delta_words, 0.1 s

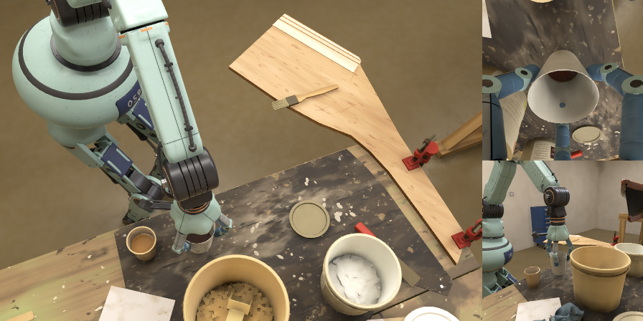R -59 939 362, 0 100 0, 54 0 84, 62, tips 0 -38 146, 34 20 146, -34 19 146. Camera 1832, 3 87 49, 100 -3 0

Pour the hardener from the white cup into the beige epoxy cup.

R left 8 up 23 near 5 tipnear 2 tipleft 1 close 15t500506499i492495498m508495498
